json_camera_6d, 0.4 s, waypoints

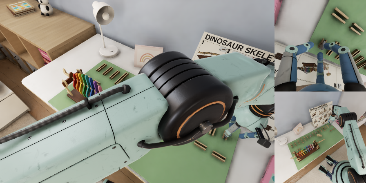R 363 149 572, -1 63 77, -81 -45 36, 30, tips 0 -29 147, 17 10 147, -18 10 147. Base. Camera 600, 0 -63 -78
{"arm": {"position": [0.363, 0.149, 0.572], "rotation": [-0.581, 0.627, -0.519, -0.814, -0.455, 0.362], "gripper": 0.030, "thumb": [0.000, -0.029, 0.147], "index": [0.017, 0.010, 0.147], "middle": [-0.018, 0.010, 0.147]}, "base": [0.000, 0.000, 0.000]}

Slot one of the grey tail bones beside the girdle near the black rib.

{"arm": {"position": [0.363, 0.157, 0.585], "rotation": [-0.582, 0.628, -0.517, -0.813, -0.455, 0.363], "gripper": 0.028, "thumb": [0.000, -0.022, 0.147], "index": [0.019, 0.011, 0.147], "middle": [-0.019, 0.011, 0.147]}, "base": [0.000, 0.000, 0.000]}
